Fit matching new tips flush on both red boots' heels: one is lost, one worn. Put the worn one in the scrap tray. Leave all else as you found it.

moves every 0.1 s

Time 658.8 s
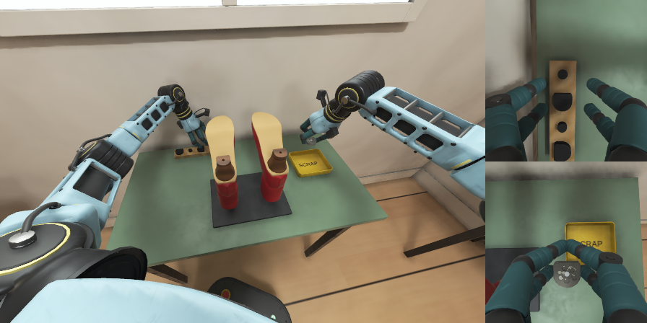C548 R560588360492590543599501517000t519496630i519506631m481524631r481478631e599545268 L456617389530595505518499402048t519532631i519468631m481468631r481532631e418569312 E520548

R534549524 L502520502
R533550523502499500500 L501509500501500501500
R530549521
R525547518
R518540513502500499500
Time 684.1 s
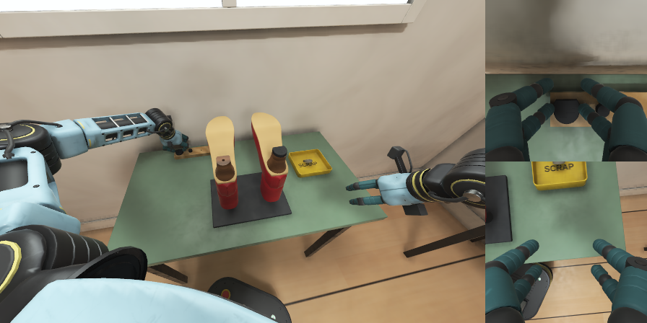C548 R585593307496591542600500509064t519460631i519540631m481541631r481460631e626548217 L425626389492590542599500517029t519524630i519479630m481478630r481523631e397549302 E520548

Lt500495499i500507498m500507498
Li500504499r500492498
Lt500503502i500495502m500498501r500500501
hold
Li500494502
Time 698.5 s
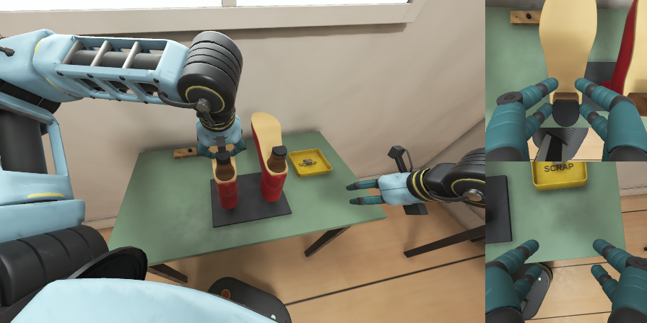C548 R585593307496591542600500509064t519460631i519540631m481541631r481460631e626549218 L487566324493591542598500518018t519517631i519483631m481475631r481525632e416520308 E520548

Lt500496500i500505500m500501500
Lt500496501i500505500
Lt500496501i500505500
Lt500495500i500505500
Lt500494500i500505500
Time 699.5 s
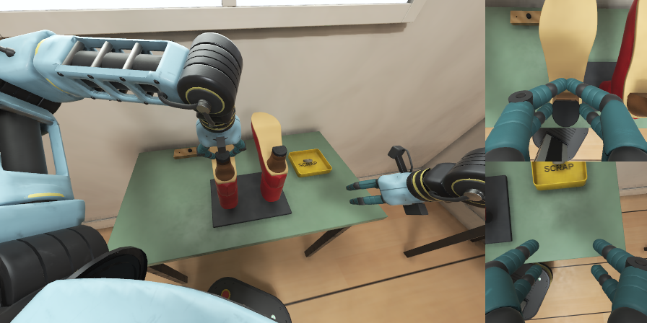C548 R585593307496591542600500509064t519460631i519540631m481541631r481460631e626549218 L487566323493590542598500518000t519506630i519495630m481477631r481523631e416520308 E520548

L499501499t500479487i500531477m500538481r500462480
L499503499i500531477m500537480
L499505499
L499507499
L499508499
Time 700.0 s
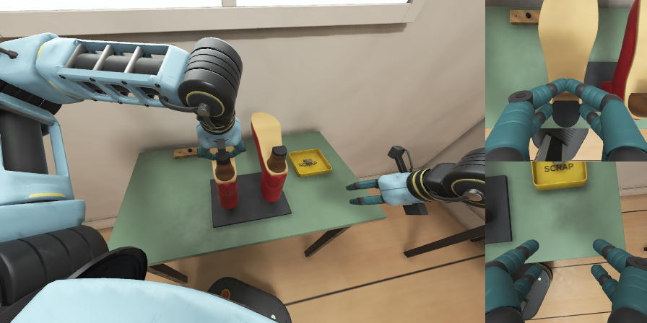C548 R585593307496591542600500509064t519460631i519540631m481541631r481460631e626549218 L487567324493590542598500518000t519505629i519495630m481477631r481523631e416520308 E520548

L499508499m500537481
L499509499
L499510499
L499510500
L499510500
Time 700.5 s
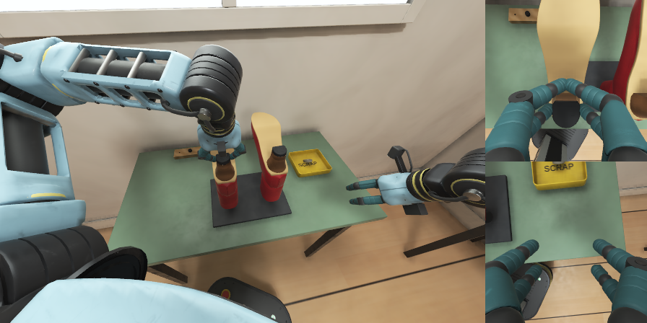C548 R585593307496591542600500509064t519460631i519540631m481541631r481460631e626549218 L487569324493591542598499518000t519505629i519495630m481478631r481523631e415521309 E520548

L499508500
hold
hold
hold
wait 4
L499503499
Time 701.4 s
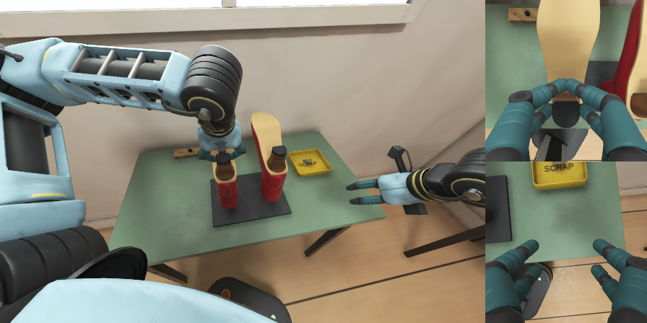C548 R585593307496591542600500509064t519460631i519540631m481541631r481460631e626549218 L487569324493591542598499518000t519505629i519495630m481478631r481523631e415521309 E520548

L499500499
L499498499
L499497499
hold
hold
L500498499
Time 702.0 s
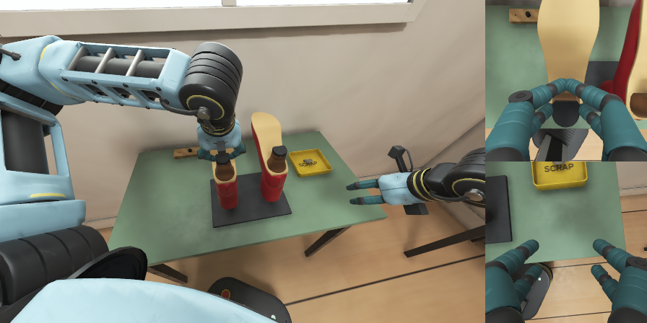C548 R585593306496591542600500509064t519460631i519540631m481541631r481460631e626549217 L487568323493591542598500518000t519505629i519495630m481477631r481523631e416521308 E520548

hold
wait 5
L500499498t500486492i500524483m500532485r500468485
L499500498t500509501i500499498m500510497r500490497
Lt500531503i500469502m500485501r500515501
Lt500536502i500465503m500478500r500523500
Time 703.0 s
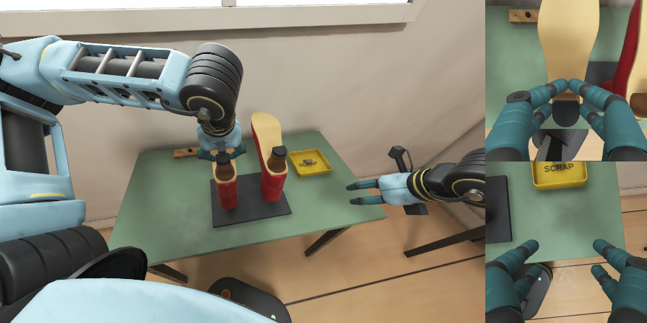C548 R585593306496591542600500509064t519460631i519540631m481541631r481460631e626549217 L487568323493590542598500518000t519510630i519495629m481476631r481524631e416521308 E520548

L500500499t500530500i500464501m500475499r500525499
Li500479499m500486499r500515499
Lm500495500r500505500
hold
Lr500499500
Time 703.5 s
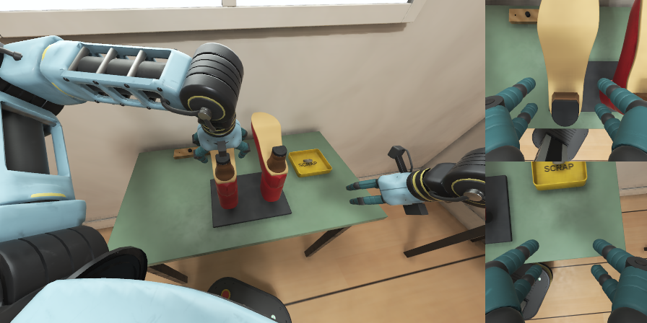C548 R585593307496591542600500509064t519460631i519540631m481541631r481460631e626549218 L488568323493590542598500518074t519545631i519455631m481454631r481546631e416521309 E520548

L499498499500501500500
L497489501500502500500
L495479504500504500500m500501500r500499500
L489471512501508500500
L483469519501513501500t500499500i500501500r500499500
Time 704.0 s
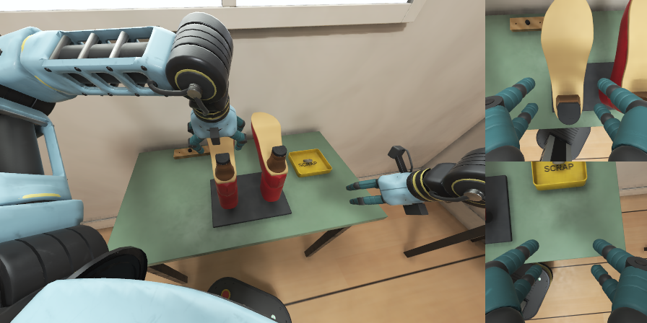C548 R585593307496591542600500509064t519460631i519540631m481541631r481460631e626549218 L485561326496590543599500511074t519545631i519455631m481455631r481545631e413521307 E520548

L477470527502517501500m500501500r500499500
L474471531502519500500m500500499
L471470534503519500500t500495500i500507500m500506500r500493500
L468468535502518500500t500499500i500501500m500501500r500499500
L468468533501517500500m500501500e483508487
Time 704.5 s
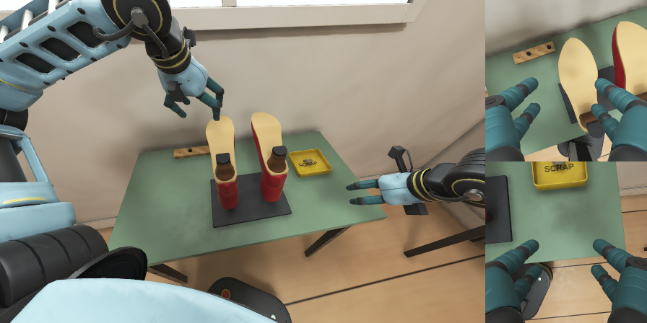C548 R585593307496591542600500509064t519460631i519540631m481541631r481460631e626549218 L473547341508590544598500482068t519542631i519458631m481457631r481542631e402527301 E520548

L470471530500516501500i500498500r500502500e489504490
L475476524499513501500r500501500
L481481518498509501500
L489488511499505501500
hold
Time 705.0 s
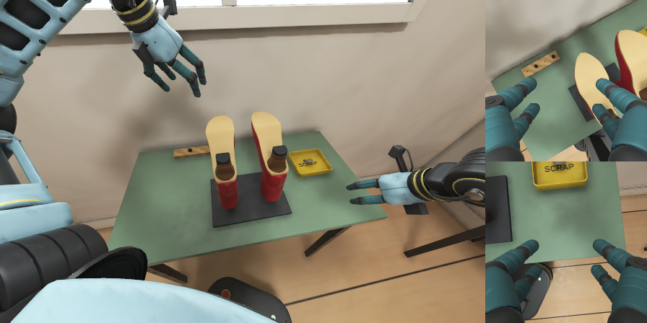C548 R585592307496591542600500509064t519460631i519540631m481541631r481460631e626549218 L464537350514591539594500466070t519543631i519457631m481457631r481543631e399527298 E520548

hold
hold
hold
hold
hold
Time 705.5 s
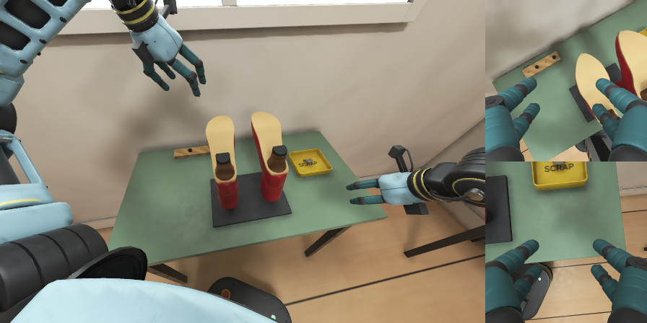C548 R585592307496591542600500509064t519460631i519540631m481541631r481460631e626549218 L464537350514591540594500466070t519543631i519457631m481457631r481543631e399527298 E520548

hold
hold
hold
hold
hold
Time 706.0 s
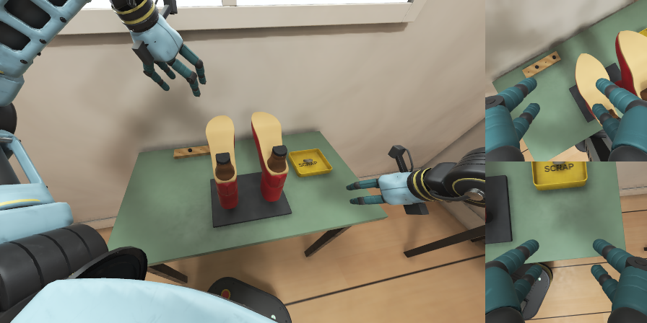C548 R585592307496591542600500509064t519460631i519540631m481541631r481460631e626549218 L464537350514591540594500466070t519543631i519457631m481457631r481543631e399527298 E520548

done
